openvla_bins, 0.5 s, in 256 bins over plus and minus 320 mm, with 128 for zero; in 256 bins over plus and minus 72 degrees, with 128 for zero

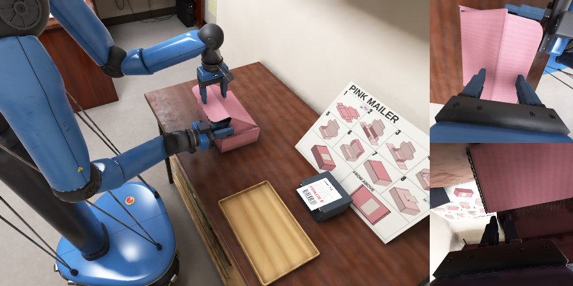R 49 -52 906, 92 -26 30, -39 -72 57, 17. L -4 -167 923, 3 63 77, -91 34 -24, 66. Base. Camera 764, 3 -65 -76

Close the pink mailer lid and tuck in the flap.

116 134 121 125 122 133 81 128 128 128 128 128 128 179 128 128 128
